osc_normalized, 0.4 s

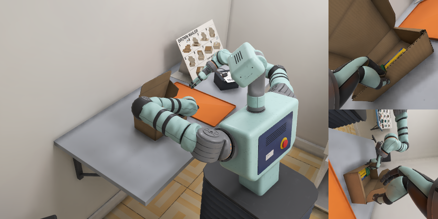R 529 -189 181, 49 34 -80, -28 93 23, 35, tips 12 15 104, 18 63 105, 4 63 105. L 499 9 49, 9 2 -100, -99 -13 -9, 0, tips 12 -32 104, 18 -41 105, 4 -43 104. Base. Camera -446 940 1098, 59 -56 -59, -68 -73 0

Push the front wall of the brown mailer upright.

[0.000, 0.000, 0.000, 0.000, 0.000, 0.000, 0.14, 0.000, 0.000, 0.000, 0.000, 0.000, 0.000, 0.000, 0.000, 0.000, -0.016, 0.001, 0.115, -0.020, 0.196, 0.001, 0.99, 0.000, 0.000, 0.000, 0.000, 0.000, 0.000, 0.000, 0.000, 0.000, 0.000, 0.000, 0.000]
